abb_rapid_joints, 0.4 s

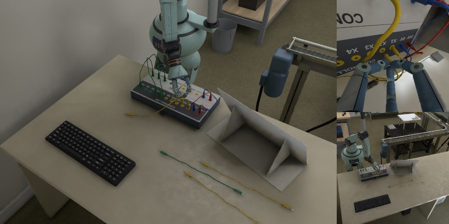R joints -31 44 133 161 44 166, 377 312 113, 42 55 -73, 29 68 68, 6, tips 0 -17 147, 8 -1 141, -7 -3 140. Torso joints 311. Base. Camera 1336 882 1147, -58 -39 -71, -56 83 0
MoveAbsJ [-30.8,43.7,133.3,160.8,43.8,165.6], vmax, fine, tool0;
g_MoveTo 6.1;
Set_thumb [0.0,-17.4,146.6];
Set_index [8.1,-1.3,140.8];
Set_middle [-6.9,-2.8,140.4];
Set_torso [311.4];
Set_base [0.0,0.0,0.0];

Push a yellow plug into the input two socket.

MoveAbsJ [-30.8,44.9,132.8,161.2,44.4,165.2], vmax, fine, tool0;
g_MoveTo 7.3;
Set_thumb [0.0,-15.9,146.2];
Set_index [-8.2,-4.9,130.4];
Set_middle [8.3,-5.7,130.4];
Set_base [0.0,0.1,0.0];
